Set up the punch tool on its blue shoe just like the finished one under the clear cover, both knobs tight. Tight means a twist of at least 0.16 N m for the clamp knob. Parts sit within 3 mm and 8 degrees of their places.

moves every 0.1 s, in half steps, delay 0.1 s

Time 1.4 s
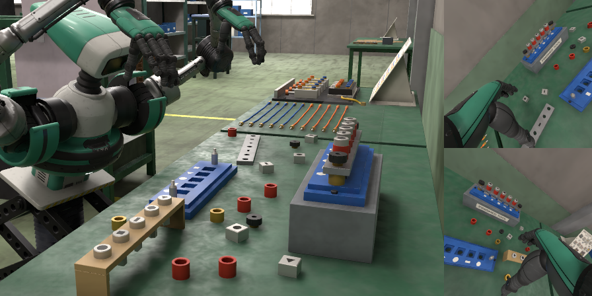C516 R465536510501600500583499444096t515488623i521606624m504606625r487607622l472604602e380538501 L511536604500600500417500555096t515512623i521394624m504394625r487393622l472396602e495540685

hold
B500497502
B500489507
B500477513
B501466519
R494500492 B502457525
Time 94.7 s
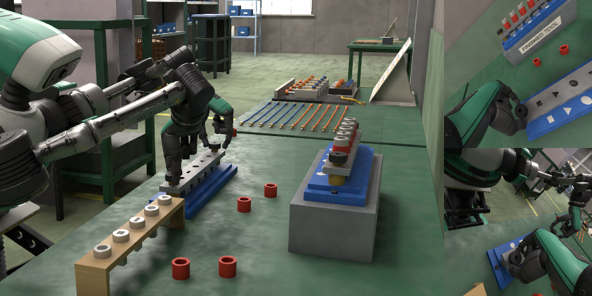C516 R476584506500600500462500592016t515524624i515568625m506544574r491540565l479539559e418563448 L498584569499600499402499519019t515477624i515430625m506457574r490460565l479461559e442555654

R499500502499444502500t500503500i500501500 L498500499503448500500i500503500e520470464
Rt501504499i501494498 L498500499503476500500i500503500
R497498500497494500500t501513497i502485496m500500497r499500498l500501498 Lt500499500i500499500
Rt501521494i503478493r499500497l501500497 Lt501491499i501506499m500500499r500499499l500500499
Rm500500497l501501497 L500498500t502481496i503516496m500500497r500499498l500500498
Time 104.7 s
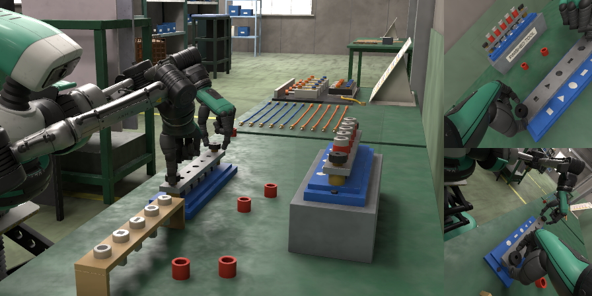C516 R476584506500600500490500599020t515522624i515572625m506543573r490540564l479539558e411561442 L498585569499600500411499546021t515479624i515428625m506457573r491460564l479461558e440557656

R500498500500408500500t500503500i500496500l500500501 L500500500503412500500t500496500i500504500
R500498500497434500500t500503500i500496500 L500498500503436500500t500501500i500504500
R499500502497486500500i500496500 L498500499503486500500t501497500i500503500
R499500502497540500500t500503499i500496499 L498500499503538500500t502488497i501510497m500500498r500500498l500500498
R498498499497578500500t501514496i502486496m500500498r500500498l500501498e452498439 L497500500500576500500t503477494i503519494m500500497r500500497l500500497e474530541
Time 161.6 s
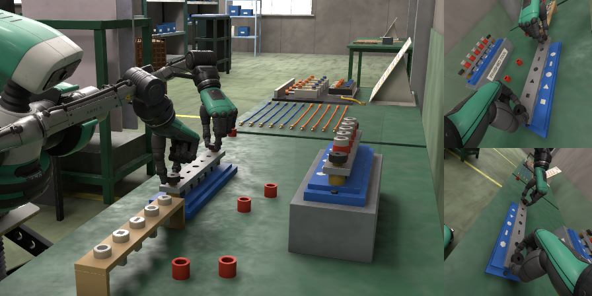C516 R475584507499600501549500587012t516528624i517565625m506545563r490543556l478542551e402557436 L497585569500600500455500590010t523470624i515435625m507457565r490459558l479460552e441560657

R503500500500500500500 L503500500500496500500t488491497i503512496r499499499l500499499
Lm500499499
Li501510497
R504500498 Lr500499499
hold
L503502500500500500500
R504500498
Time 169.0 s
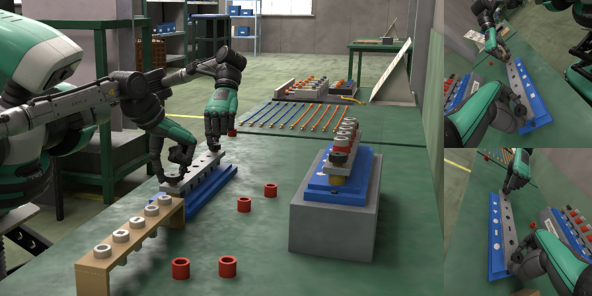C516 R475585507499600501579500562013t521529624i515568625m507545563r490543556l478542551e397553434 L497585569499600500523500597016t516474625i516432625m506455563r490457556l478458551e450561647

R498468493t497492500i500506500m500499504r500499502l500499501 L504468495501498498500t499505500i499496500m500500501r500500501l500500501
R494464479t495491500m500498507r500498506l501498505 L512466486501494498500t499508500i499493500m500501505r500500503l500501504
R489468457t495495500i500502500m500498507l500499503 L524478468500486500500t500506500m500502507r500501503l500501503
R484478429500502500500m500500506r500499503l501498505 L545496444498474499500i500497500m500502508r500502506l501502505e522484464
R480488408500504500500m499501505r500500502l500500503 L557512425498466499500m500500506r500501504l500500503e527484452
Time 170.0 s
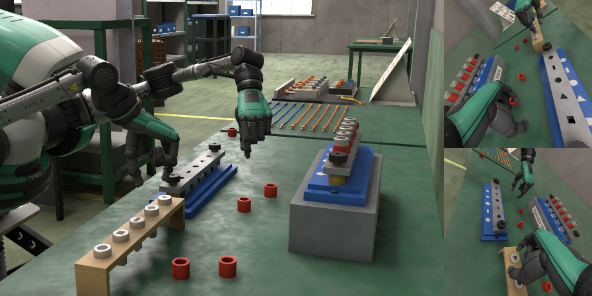C516 R469576476500600502581499559023t515521624i515573625m506544573r490541564l478540558e380559426 L517584545499600501485499599026t515482624i515425625m506457574r490459564l478460558e460555626

R478498401e458510491 L551520436500470497500r500501501
R478498401498504499500r500499501l500499501 L538520451500476497500r500501501
R478500401l500499501 L526516469500486497500l500501501
R478500401499504502500 L512518489500494497500
R477500405499504502500 L504516498
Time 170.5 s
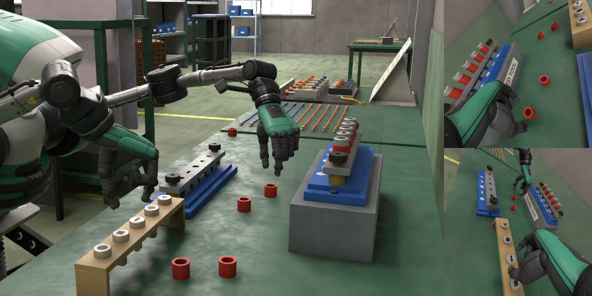C516 R463576449500600501583499556023t515521624i515573625m506543574r490540566l478539560e370563424 L529589530500600501463499593026t515482624i515425625m506457574r490460566l479461559e464555610

R479500412
R484502426498502499500
R488504446
R493506465499502502500
R496512486499502502500
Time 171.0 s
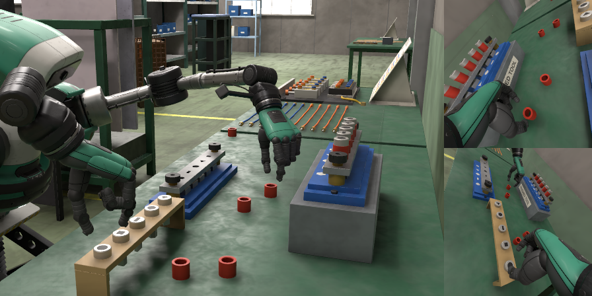C516 R459577427500600501584499554023t515521624i515573625m506543574r490540566l479539560e366565423 L530591529501600501462500593026t515482624i515425625m506457574r490460566l478461560e464556611

R498514499
hold
hold
hold
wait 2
R502500501
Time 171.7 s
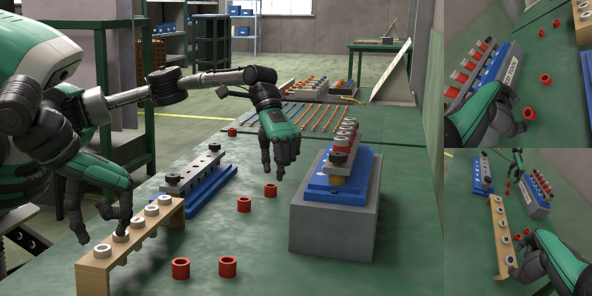C516 R458579425500600500585500553023t515521624i515573625m506543574r490540566l479539560e366566423 L530591529501600501462500593026t515482624i515425625m506457574r490460566l478461560e464556611

hold
hold
hold
L494514501499500502500
L492530504t500495500i500504500m500500499r500500499l501500499
L493534505500500503500t500498500i500501500m500499500r499500500l501500500e498508514
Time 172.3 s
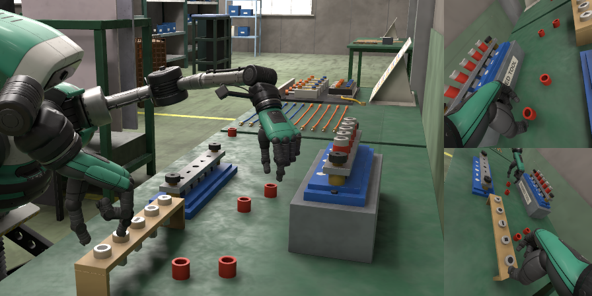C516 R458579426500600500585500553023t515521624i515573625m506543574r490540566l479539560e366566423 L530592529501600500462500593026t515482624i515425625m506457574r490460566l478461560e464556611

L495526503t500493500i500506500r500500501
L496516502t500491500i500509500r500500501
L497510500t501495500i501505500m500500499r500500499l500500499
Lt500501500i500500501m499500500r500500499l500499500
L500502500t500499500i500502500
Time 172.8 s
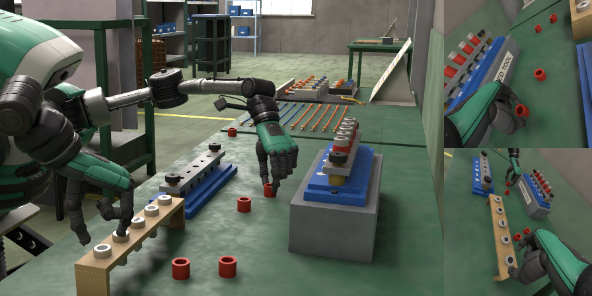C516 R459579426500600500585500553023t515521624i515573625m506543574r490540566l479539560e366566423 L528598530500600500462500593014t515474624i515433625m507456574r490460566l479461560e464558614

Lt501492498i501509498m500500498r500500498l500500499
L500498500t501484496i502516495m500500497r500500497l500500497
L497484500t501484496i502516495l501500497
L493470502m500500497r500500497l501499497
L475456505m500500497r500500497
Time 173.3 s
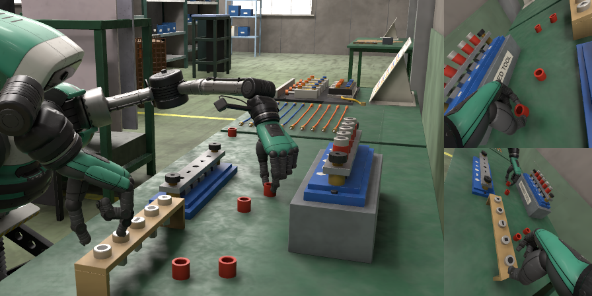C516 R459579426500600500585500553023t515521624i515573625m506543574r490540566l479539560e366566423 L528598530500600500462500593012t515472624i516435625m506456571r490460563l479461557e464558614

L450448510m500500497l500500498
Re501500498 L425452515m500500497r500500497l500500498e476468553
Re496494502 L409460518e470468561
L404468518m500500497r500499497l500499498e470476561
L402472520e471484557
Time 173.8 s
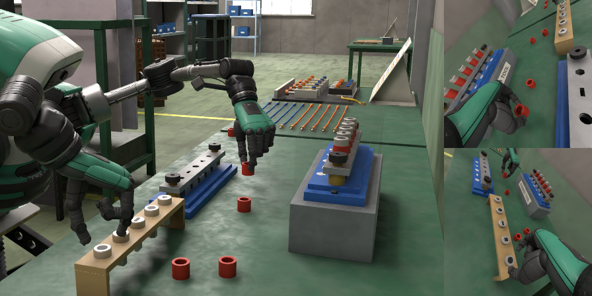C516 R459579426500600500585500553023t515521624i515573625m506543574r490540566l479539560e366566423 L514586533500600500462500593012t515472624i515435625m506456567r490460559l479460554e459551624

L406476518t502484496m500500497l500499498e470486551
L413478516
L432488513m500499498r500499499
L450496510
L472508505
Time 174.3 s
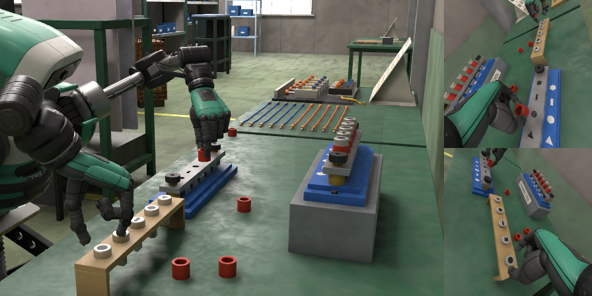C516 R458579426500600500585500553023t515521624i515573625m506543574r490540566l479539560e365565423 L490580537501600500462501592012t515472624i515435625m506456563r490459557l478459552e452548637

L489514501r499499499l500499499
L499512502
hold
hold
L498498499
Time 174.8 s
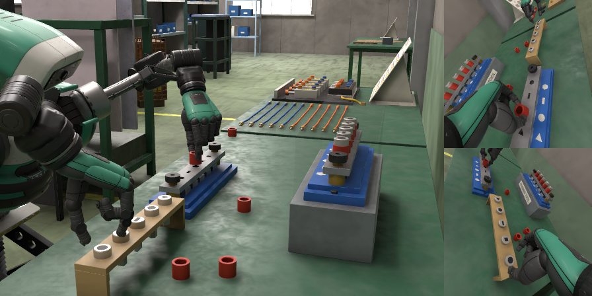C516 R459579426500600500585500553023t515521624i515573625m506543574r490540566l479539560e365565423 L487582538500600500462500593012t515472624i515435625m506455563r489458556l478458551e451549639

R497500500
R496510502t500504500i501495500l500500499 L500502500
R496520502t499502500i500498500l501500500 L500504500
R496524502t500506500i500493500 L500506500
R496520502t500504500 L500506500t501488497i501511497r500499500
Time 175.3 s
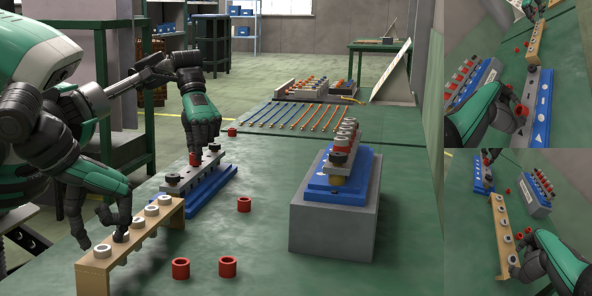C516 R458582426500600500585500553019t515523624i515571625m506543574r490540566l479539560e364566423 L487583537500600500462500593012t515472624i515435625m506455563r489458556l478458551e452549639

R497514500 L500506500t500496499i500504499
R497508500t500503500i500495500 Lt500501500i500499500r500501500
R498504499t500503500i500499500 Lt500501500r500501500
Rt500504500 Lt500502500i500499500
R500502500t500502500i501495499 L498498499t500502500i500498500
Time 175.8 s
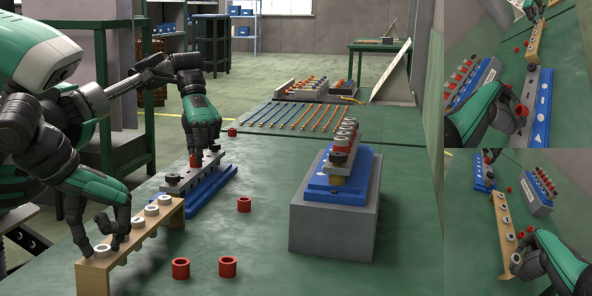C516 R457585426500600500585500553012t515528624i515566626m506543574r490540566l479539560e363568423 L487584537500600500462500593015t515474624i515433625m506455563r490458556l478458551e452549639

R500500500t500508498i501488497m500500498r500501498l500501498 L498492499t500505500i500495500m500501502r500500501l500501501
R500486500t501514496i503482495m500500497r500500497l500500497 L500478500m500501506r500501504l501503503
R500466500t501516495i502482494m500500497 L500468503t500503500i500498500m500502507r500501507l500501504e494484498
R500440500498500499500t501516495m500500497r500500497l501500497 L501464511500498500500t500504500i500496500m500501507r500501506l501502504
R499426504t501513496i502486496m500500497r500500497 L502466525500496500500m500500506l501501505
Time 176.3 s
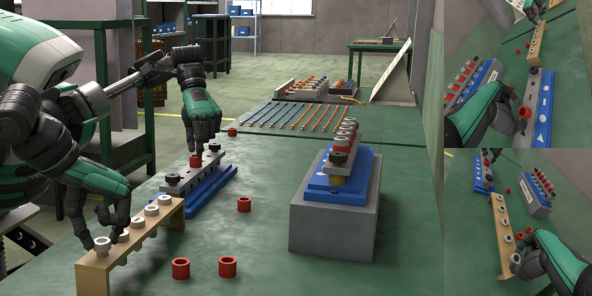C516 R458580426500600500585500553010t515529624i515564625m506544571r490540563l479539557e364567423 L487579538500600500462500593021t515478624i515428625m506457569r490459561l478460554e451548639

R503434518t501514496i503485496m500500497l501501498 L509480557500494500500m500500502r500501503l501501504
R510450537500496500500t501515496m500500497r500500497l500500498 L515494585500492500500m500499502r500500502l500500504
R517468567500494500500m500500497l500500498 L517504601500488500500r500500502l500500502e458528566
R522480592500492500500t501514496i501486495m500500497r500501497l500500498e522484505 L518508606500488500500m500500502
R526490603500490500500t502512497i501487496m500500497l500501498e523484506 L517508608502488501500m500500501r500500501
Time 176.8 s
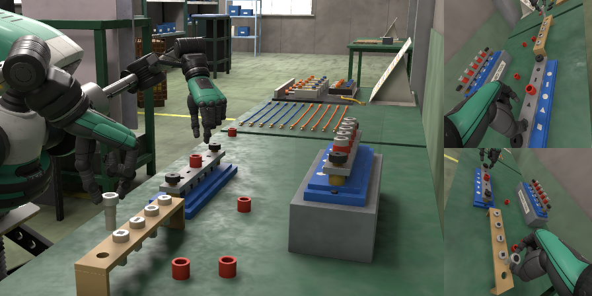C516 R460567436500600500583500556010t515529624i516564626m506544566r490540559l479540553e370562424 L490577557500600499455501589026t515481624i515425625m506456573r490460565l478461559e444551649

R526494606500490500500t502511497i501488496e529478509 L518508606503488500500
R528500607500490500500i501489497m500501498r499501499 L519510608503488500500
R528496607501490498500t501511497l500501499 L519508608500488500500
R526498606503492500500 L518508606500488500500
R525498604500492500500r500501499e543478518 L518508606502488501500
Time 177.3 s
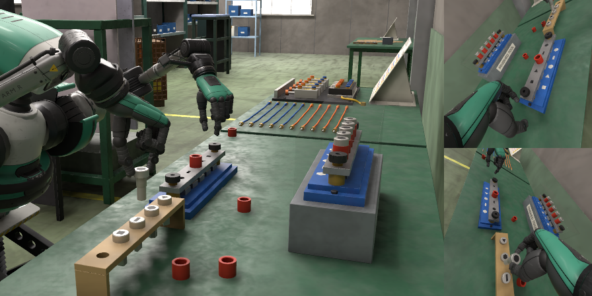C516 R468566465500600500577500563011t516528624i515564626m506545563r490541557l478541552e378557426 L495579586500600499445501583026t515481624i515425625m506457574r490460566l478461559e432562663

R526498606500490500500e546472523 L518508606503488500500
R526496606501490498500 L519510608501488498500
R526498606501490498500 L519510608500488500500
R528498604501492498500 L519508605502488501500
R528498604500492500500e556474542 L519508605503488500500
